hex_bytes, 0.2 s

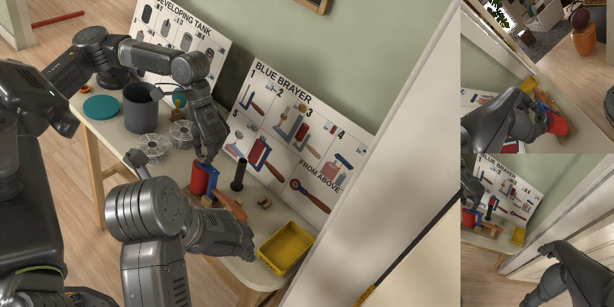R 46 578 327, 0 100 0, 90 0 44, 96, tips 15 -12 123, 21 106 124, 4 106 125, -13 107 122, -28 104 102. L 40 735 687, 0 100 0, -63 0 78, 10, tips 17 -30 124, 15 -64 126, 6 -45 62, -10 -43 56, -22 -42 51. Base. Camera 887, 11 72 69, 99 -15 0

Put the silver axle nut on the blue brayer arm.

7FF7FB7FF8008008000008008008008008008008008008008008008008008008008097FF8047FD7FDCD8FFF800800800800800800800800800800800800800800800800800800
